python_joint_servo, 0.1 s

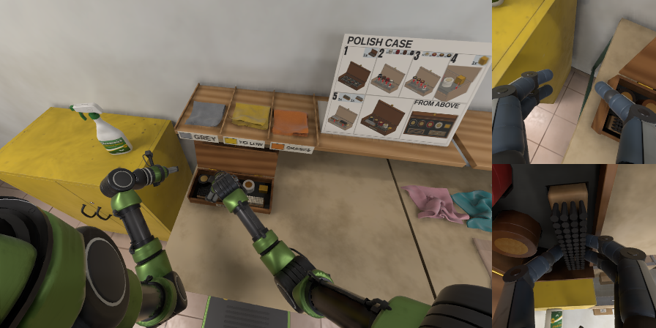R joints -45 16 85 -15 -56 -122, 492 225 854, 0 45 -89, -100 0 0, 24, tips 0 -21 145, 12 20 146, -12 20 146. L joints 38 -3 123 51 -92 71, 510 411 970, 63 23 -74, 34 -94 0, 56, tips 0 37 145, 12 -36 147, -12 -36 147. Torso joints 634. Base. Camera 106 13 1631, 59 8 -80, 14 -99 0
right.servo_j([-0.793, 0.282, 1.481, -0.264, -0.984, -2.122])
right.gripper.move(0.024)
right.move_thumb(0.000, -0.021, 0.145)
right.move_index(0.012, 0.020, 0.146)
right.move_middle(-0.012, 0.020, 0.146)
left.servo_j([0.664, -0.056, 2.145, 0.884, -1.598, 1.234])
left.gripper.move(0.056)
left.move_thumb(0.000, 0.037, 0.145)
left.move_index(0.012, -0.036, 0.147)
left.move_middle(-0.012, -0.036, 0.147)
torso.move(0.634)
base.move(0.000, 0.000, 0.000)

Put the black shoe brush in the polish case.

right.servo_j([-0.793, 0.282, 1.480, -0.264, -0.982, -2.122])
right.gripper.move(0.010)
right.move_thumb(0.000, -0.020, 0.145)
right.move_index(0.012, 0.019, 0.146)
right.move_middle(-0.012, 0.019, 0.146)
left.move_index(0.012, -0.035, 0.146)
left.move_middle(-0.012, -0.037, 0.146)
